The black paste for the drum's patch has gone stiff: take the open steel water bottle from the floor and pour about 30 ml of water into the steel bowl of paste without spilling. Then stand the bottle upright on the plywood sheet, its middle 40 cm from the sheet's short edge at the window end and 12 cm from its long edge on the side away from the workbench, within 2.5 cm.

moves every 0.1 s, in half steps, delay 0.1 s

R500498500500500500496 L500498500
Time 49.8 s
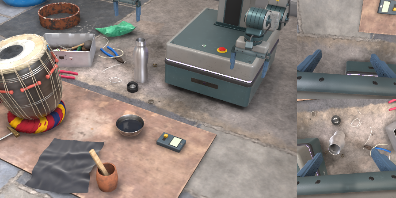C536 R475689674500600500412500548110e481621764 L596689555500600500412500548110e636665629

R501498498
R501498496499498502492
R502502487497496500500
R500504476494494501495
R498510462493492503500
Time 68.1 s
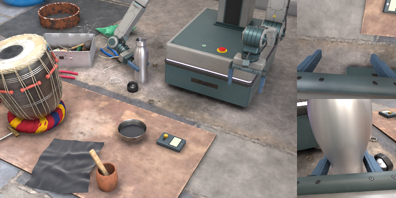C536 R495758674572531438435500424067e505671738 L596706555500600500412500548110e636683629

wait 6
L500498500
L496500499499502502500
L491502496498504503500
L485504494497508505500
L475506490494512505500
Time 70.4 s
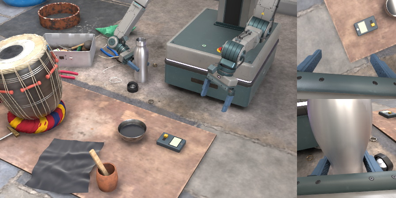C536 R495758674572531438435500424067e505671738 L563718544474595485446499584110e621681631

L429528493490532517500
L427528499490532517500
L426530504492532519500
L427530507494532518500
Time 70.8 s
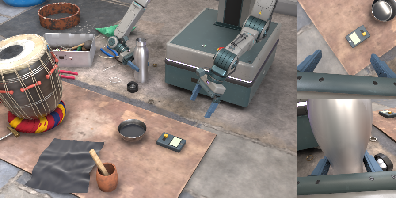C536 R495758674572531438435500424067e505671738 L550724543461591486464500593110e617680629

L427530509497532518500
L427530512499532519500
L425530515499532519500
L426532518500532520500
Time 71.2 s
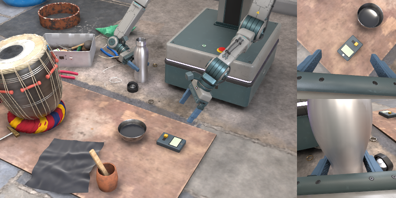C536 R495758674572531438435500424067e505671738 L537730545449586493484499599110e613678626

L425532523500534520500
L428532525500534520500
L431530525500532517500
L435530522500528517500
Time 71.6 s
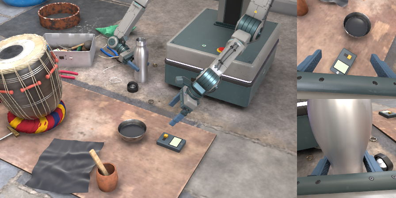C536 R495758674572531438435500424067e505671738 L523736549439579505505498600110e608675620

L441528521501526516500
L449524520501524513500
L458518517500520510500
L468514514499516509500
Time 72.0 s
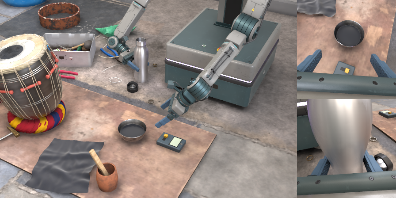C536 R495758674572531438435500424067e505671738 L513742553434574516522498598110e602669611

L476510510500512507500
L484504506
L490502503500504503500
hold
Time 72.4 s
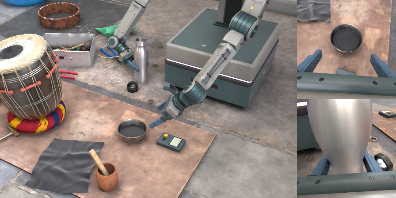C536 R495758674572531438435500424067e505671738 L508744554433571520528500596110e598665605

L500498500
hold
hold
hold
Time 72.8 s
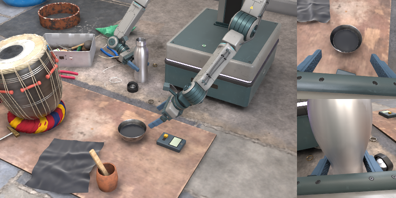C536 R495758674572531438435500424067e505671738 L508744554432571521529500596110e598664604

hold
hold
L502494501
hold
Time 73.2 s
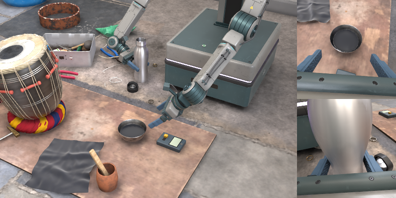C536 R495758674572531438435500424067e505671738 L508744554432571521529500596110e598664604

hold
hold
hold
hold
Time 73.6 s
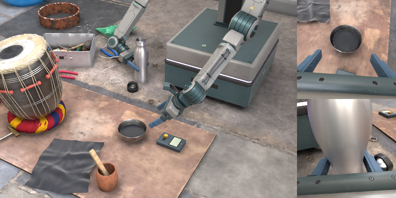C536 R495758674572531438435500424067e505671738 L508744554432571521529500596110e598665605

R501496498
R501494498
R500490500
R500484500
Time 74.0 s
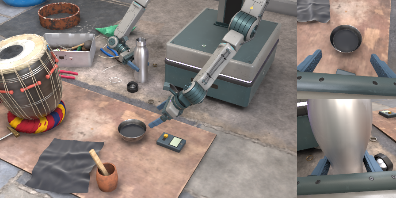C536 R495758674572531438435500424067e505671738 L508744554432571521529500596110e598665605

R500480500
R500474500
R499468502498500499500
R497462500
